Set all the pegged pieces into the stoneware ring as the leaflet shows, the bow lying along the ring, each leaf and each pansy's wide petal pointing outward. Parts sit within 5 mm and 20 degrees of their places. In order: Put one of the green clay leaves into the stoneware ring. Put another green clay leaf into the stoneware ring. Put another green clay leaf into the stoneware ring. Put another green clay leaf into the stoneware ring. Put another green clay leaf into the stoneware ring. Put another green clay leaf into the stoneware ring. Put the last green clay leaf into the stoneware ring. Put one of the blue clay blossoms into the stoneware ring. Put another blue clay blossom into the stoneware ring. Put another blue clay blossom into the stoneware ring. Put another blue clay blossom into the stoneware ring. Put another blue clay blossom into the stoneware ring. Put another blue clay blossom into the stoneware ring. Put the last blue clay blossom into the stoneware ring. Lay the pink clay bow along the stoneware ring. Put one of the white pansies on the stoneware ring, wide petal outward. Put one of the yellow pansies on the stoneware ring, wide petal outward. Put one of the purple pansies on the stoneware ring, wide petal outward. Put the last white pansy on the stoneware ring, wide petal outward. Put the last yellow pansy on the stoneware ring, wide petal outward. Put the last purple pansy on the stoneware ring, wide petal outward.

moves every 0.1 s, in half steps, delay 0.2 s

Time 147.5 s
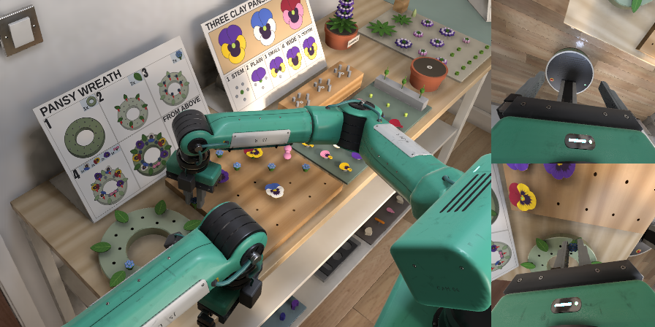C546 R480732445500600500591499458018e571690470 L504696357500600499552501585110e438656294

R401498441501540502500
R402498443501538502500
R413500450501534502500
R427506458501530502500
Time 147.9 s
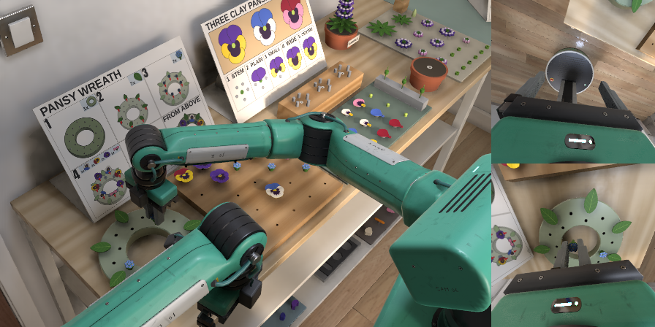C546 R459732433501600500575499434018e550691459 L503696357500600499552501585110e438656295

R449516470501520502500
R467524480501514502500
R485526490
R494522494
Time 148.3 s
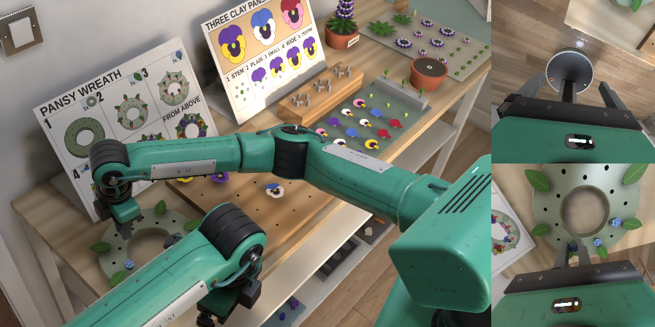C546 R445735425501600500562500421018e535690448 L503696357500600499552501585110e438656295

R499512498
hold
R503498501
hold
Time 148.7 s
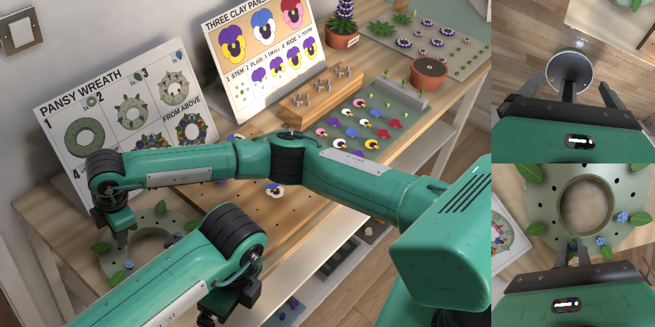C546 R443739424500600500560500420018e533692446 L503696357500600499552501585110e438656295

hold
hold
hold
R503498501
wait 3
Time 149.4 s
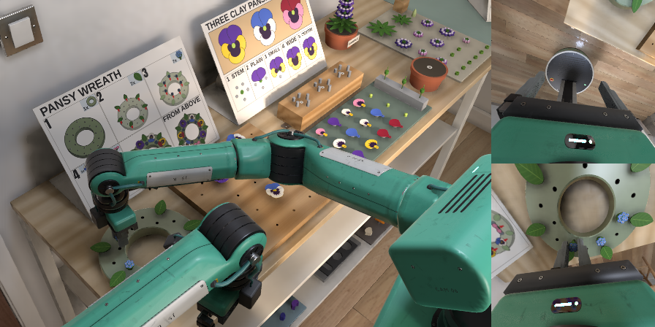C546 R444739424500600500560500420018e533692446 L503696357500600499552501585110e438656295

R501500497
R497502495
R495502491
R496504493e493510488
R498508497
R502510499
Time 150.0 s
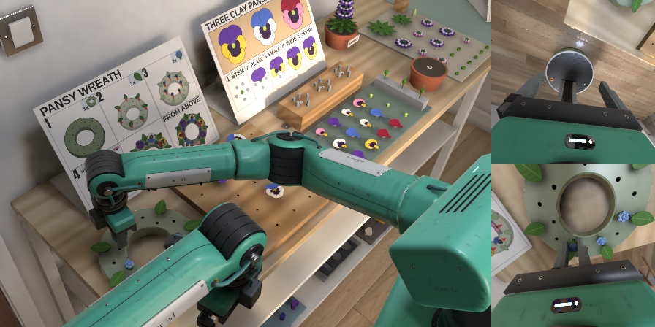C546 R443740423500600500560500420018e533692445 L503696357500600499552501585110e438656295

R502510499500502500500
R502510499
R502510499
R502510499
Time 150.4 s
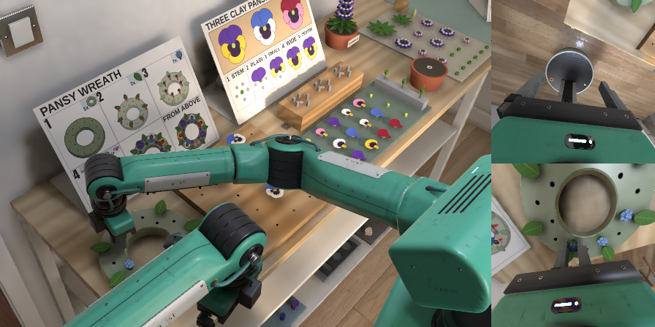C546 R442742423500600500560500420018e533694444 L503696357500600499552501585110e438656295

R502510499
R502508499
R502504499
hold
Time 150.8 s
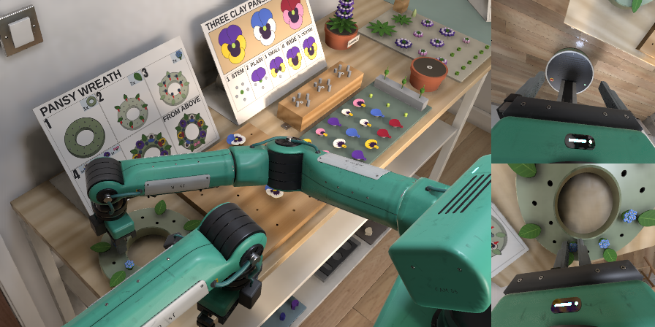C546 R442745423500600500559500419018e533695444 L503696357500600499552501585110e438656295

hold
R502500499500500500514
R502500499500500500511
hold
hold
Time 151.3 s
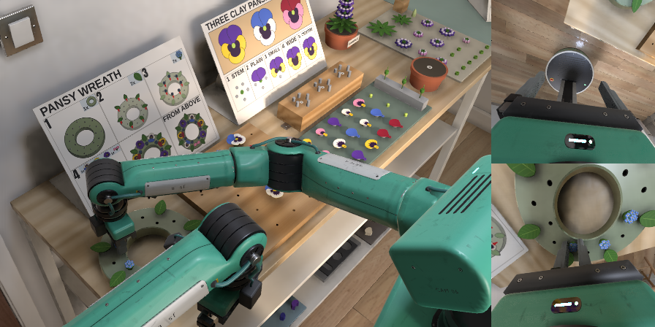C546 R442745423500600500559500419019e533695444 L503696357500600499552501585110e438657295

R503488498
R503472498
R506460506500496500500
R513460518500492500500
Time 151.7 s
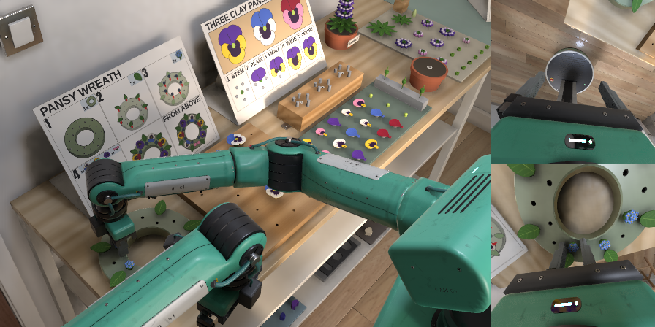C546 R443745423500600500559500419029e533695444 L503696357500600499552501585110e438657295

R529470536500486500504
R545482559500478500500
R557490578500472500500
R566496593500466500500
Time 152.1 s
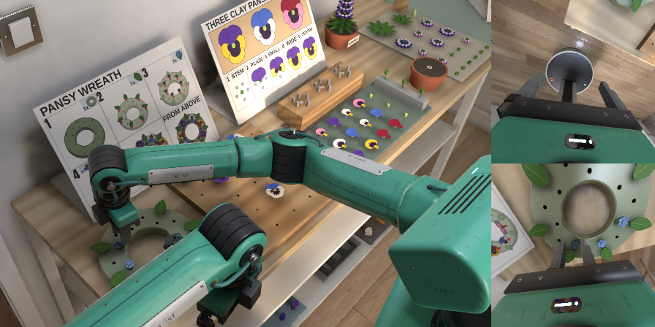C546 R445738427500600500564500423032e535692448 L503696357500600499552500585110e438656295

R570498600500462500500
R574498602500460500500
R572498599500462500500
R573498601500462500500
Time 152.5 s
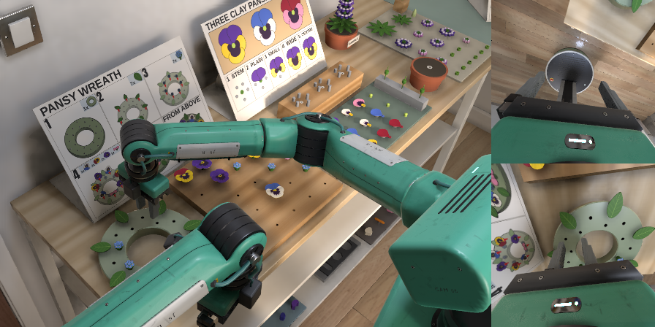C546 R458737446500600500580501440033e550690460 L503696357500600499552501585110e438657295

R572498599500462500500
R572498599502462499500e565494526
R573500601502462499500
R572502599500462500500
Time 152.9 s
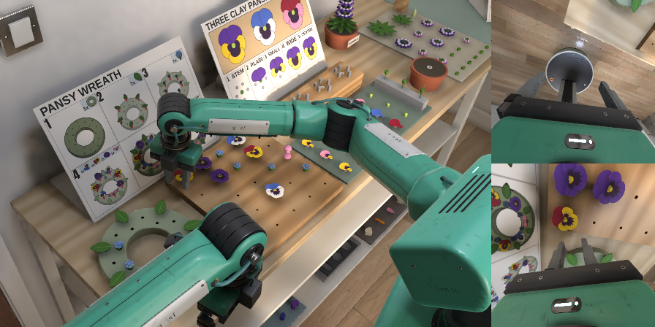C546 R473736467499600500594501465033e566687469 L504696357500600499552501585110e438657294

R567502595500464500500
R558506580502468499500
R545506562502476499500
R530506542502482499500
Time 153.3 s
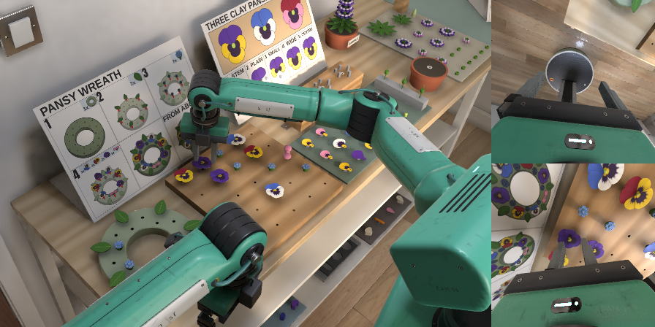C546 R488737488499600500600501492033e580685473 L504696357500600499552501585110e438657294

R519502524500490500500
hold
hold
hold
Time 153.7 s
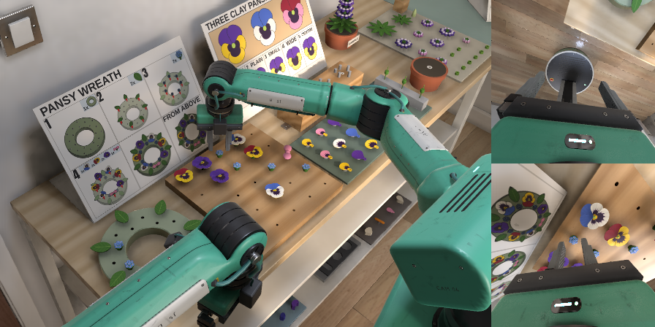C546 R495739499500600500600500506033e585684475 L504696357500600499552501585110e438657294

hold
hold
R500498496
hold
hold
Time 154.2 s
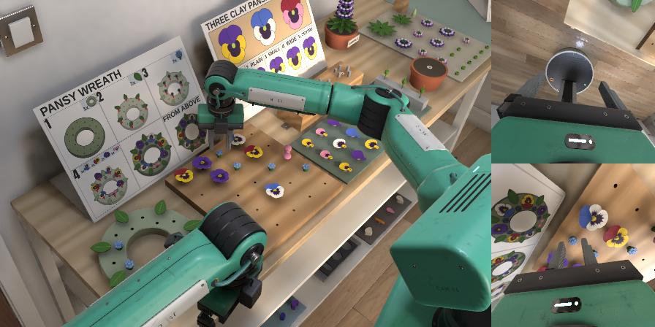C546 R495739499500600500600500506033e585684475 L504696357500600499552501585110e438657294

hold
R501506497
R499518498
R499524498
R501526497
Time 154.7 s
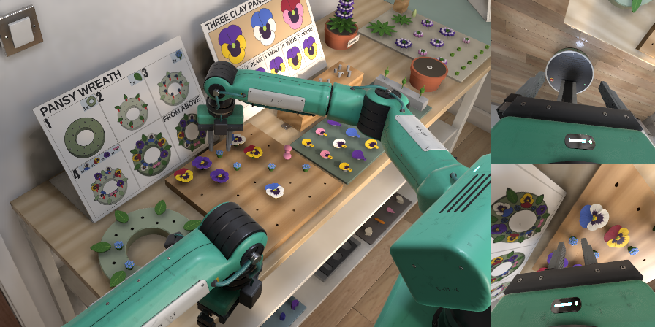C546 R495740499500600500600500506033e585684475 L504696357500600499552501585110e438657294

R502520496
R501512497502500499468
hold
hold
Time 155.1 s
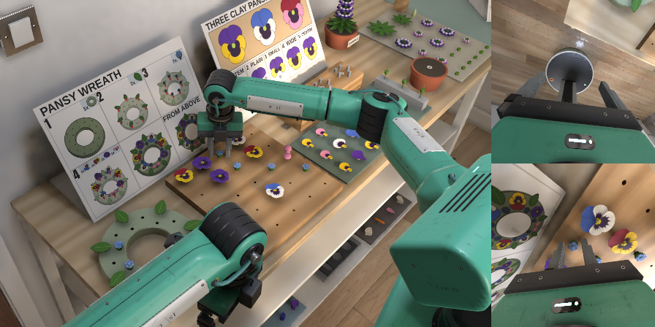C546 R495745499500600500600500506033e585686474 L504696357500600499552501585110e438657294

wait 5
R503498498
hold
hold
hold
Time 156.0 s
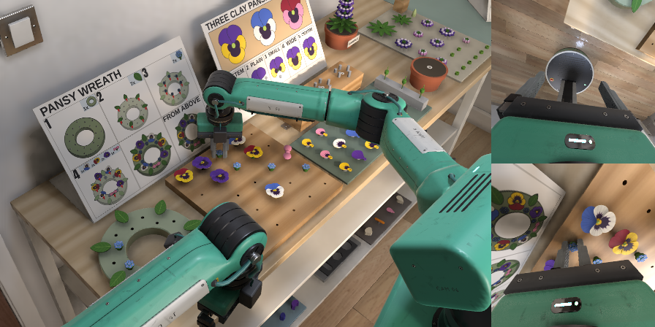C546 R495746499500600500600500506018e585687474 L504696357500600499552501585110e438657294

R501486497
R501472497
R499458498
R500450496
R492452486500498500500
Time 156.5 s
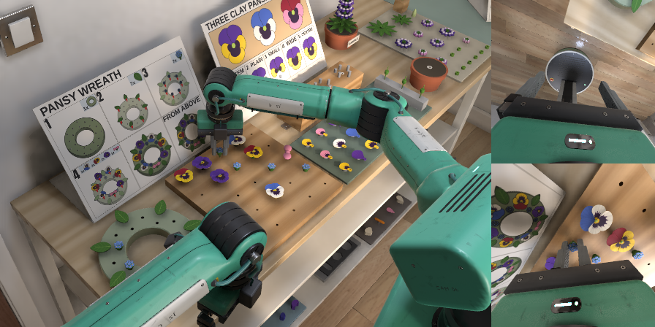C546 R495743499500600500600500506018e585686474 L504696357500600499552501585110e438657294

R481458472
R463470450500496500500
R451480434500494500500
R438490418500492500500
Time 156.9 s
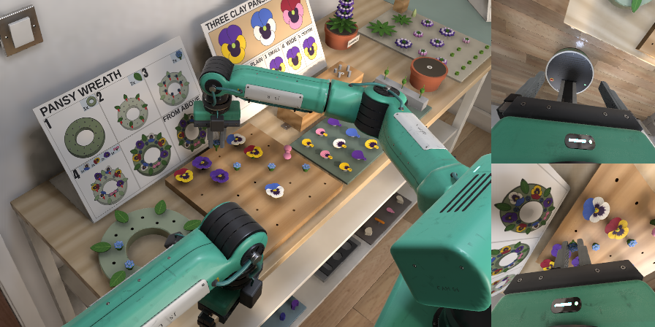C546 R492734495500600500600500507018e584683475 L504696357500600499552501585110e438657294

R429494407500490500500
R426498402500490500500
R425498403500490500500
R425498403500492500500
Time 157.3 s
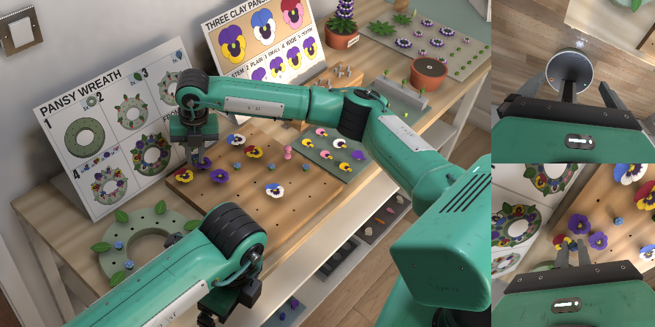C546 R479732478500600500599500513018e573683472 L504696357500600499552501585110e438657294

R427496404499492503500
R426496402499490503500
R427498404500490500500
R436502415500492500500
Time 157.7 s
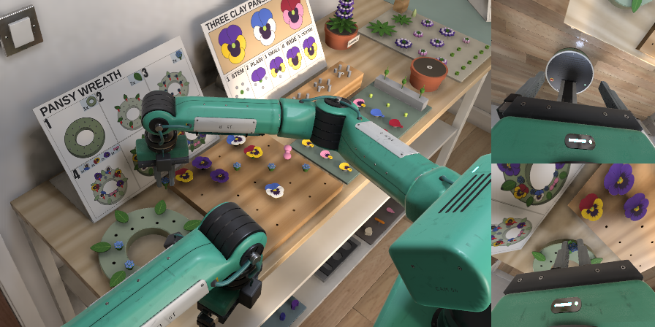C546 R463732458500600500598500520018e557684465 L503696357500600499552501585110e438656295

R445506428501494502500
R462516448501496502500
R476524465
R490526483500498500500
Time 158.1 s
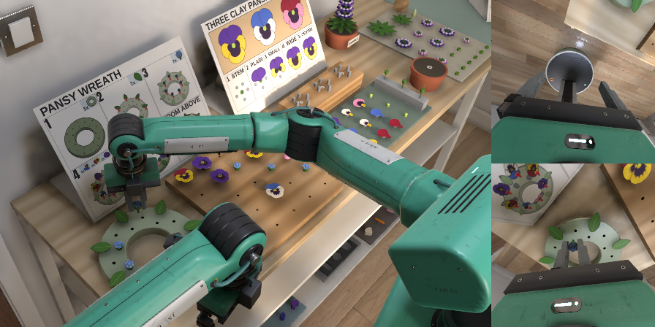C546 R450733441500600500597500525018e543685456 L503696357500600499552501585110e438656295

R495522491
R501512497
hold
hold
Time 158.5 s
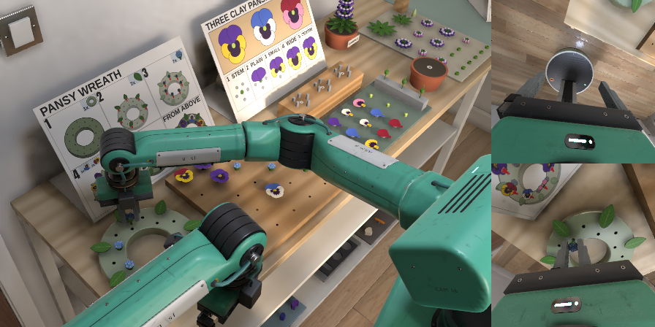C546 R447739438500600500597500526018e539687453 L503696357500600499552501585110e438656295

R502498499
hold
R501502495
R504504491
R504506491
R502508496
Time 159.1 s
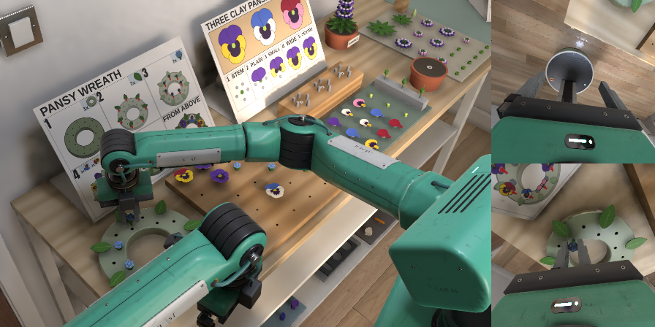C546 R447739438500600500597500526018e539687453 L503696357500600499552501585110e438656295

R501510497
R502510499
R502508499
R502510499
